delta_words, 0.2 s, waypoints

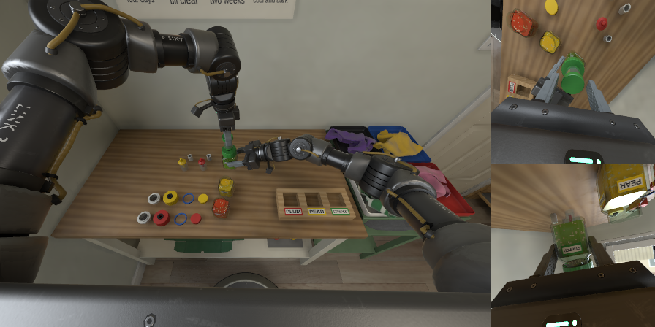R -53 563 471, -88 44 19, -21 0 -98, 58. L -66 444 473, 0 100 0, -21 0 98, 54. Base. Camera 680, 0 79 62, 100 0 0

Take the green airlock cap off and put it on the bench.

R up 1 near 1 tipaway 0 close 13 L up 2 ccw 1 close 24 B500500499
